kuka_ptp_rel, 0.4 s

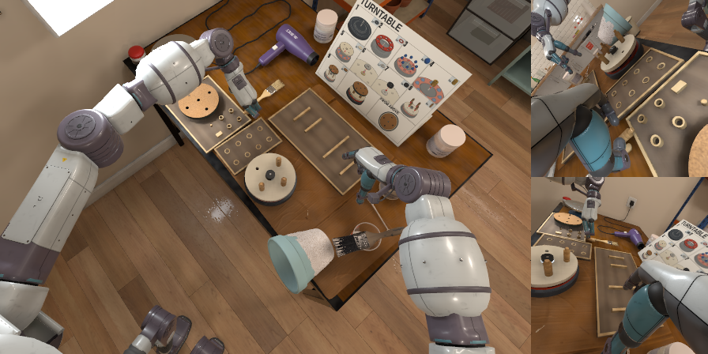R joints 131 51 -99 82 113 -52 -16, 865 -250 867, -12 13 -99, 74 68 0, 85, tips 21 -14 152, 21 130 153, 9 54 93. L joints 119 23 -87 37 125 -83 -107, 960 178 784, 19 -8 -98, 40 92 0, 13, tips 24 -34 133, 26 -82 135, 9 -54 93. Torso joints 286. Base. Camera 481 -184 1695, 29 18 -94, 51 -86 -1

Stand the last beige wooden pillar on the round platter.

L: PTP_REL {A1 -0.50, A2 0.27, A3 0.16, A4 0.56, A5 -0.24, A6 0.46, A7 0.00}
L: GRIP(13.2)
